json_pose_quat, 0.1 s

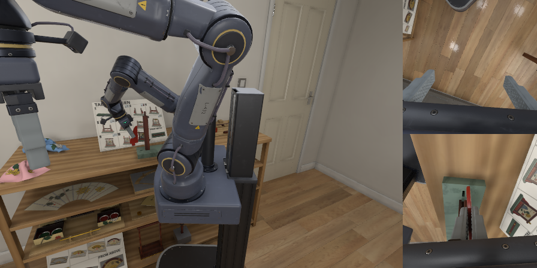R 378 -307 124, -34 -22 -92, 54 -84 0, 5. L 259 460 415, 0 0 -100, -71 71 0, 110. Base. Camera 12 732 544, -1 -93 -36, -100 0 3
{"right": {"position": [0.378, -0.307, 0.124], "rotation": [0.058, 0.939, 0.275, -0.196], "gripper": 0.005}, "left": {"position": [0.259, 0.460, 0.415], "rotation": [0.001, 0.383, -0.924, 0.000], "gripper": 0.110}, "base": [0.000, 0.000, 0.000]}

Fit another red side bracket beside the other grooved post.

{"right": {"position": [0.364, -0.305, 0.108], "rotation": [0.045, 0.955, 0.205, -0.209], "gripper": 0.000}, "left": {"rotation": [0.000, 0.383, -0.924, -0.001]}}
